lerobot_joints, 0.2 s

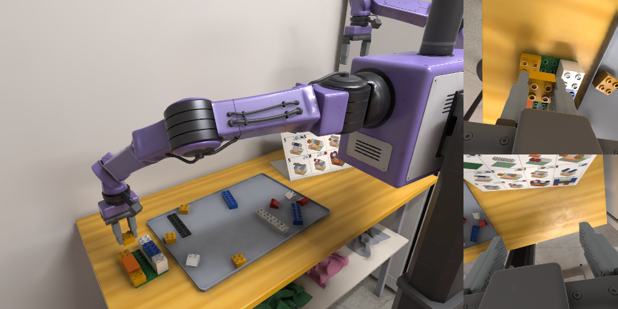R joints 127 54 75 93 65 131 172, 495 -277 474, 0 0 -100, 0 -100 0, 94. L joints 92 82 52 66 -54 -69 7, 389 660 83, 0 -1 -100, 17 -99 1, 31. Torso joints 842. Base. Camera -330 700 640, 80 -42 -43, -47 -88 -2
{"right_j1.pos": 127.0, "right_j2.pos": 53.5, "right_j3.pos": 75.4, "right_j4.pos": 93.2, "right_j5.pos": 64.6, "right_j6.pos": 131.5, "right_j7.pos": 171.8, "right_grip.pos": 100, "left_j1.pos": 92.3, "left_j2.pos": 82.4, "left_j3.pos": 52.0, "left_j4.pos": 65.9, "left_j5.pos": -53.9, "left_j6.pos": -68.6, "left_j7.pos": 6.9, "left_grip.pos": 33, "t1.pos": 842.5, "forward.pos": 0.0, "left.pos": 0.0, "turn_left.pos": 0.0}

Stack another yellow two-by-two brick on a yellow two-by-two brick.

{"right_j1.pos": 127.0, "right_j2.pos": 53.6, "right_j3.pos": 75.3, "right_j4.pos": 93.2, "right_j5.pos": 64.6, "right_j6.pos": 131.5, "right_j7.pos": 171.7, "right_grip.pos": 100, "left_j1.pos": 89.7, "left_j2.pos": 80.4, "left_j3.pos": 50.9, "left_j4.pos": 61.3, "left_j5.pos": -50.8, "left_j6.pos": -66.1, "left_j7.pos": 2.6, "left_grip.pos": 22, "t1.pos": 842.5, "forward.pos": 0.0, "left.pos": 0.0, "turn_left.pos": 0.0}
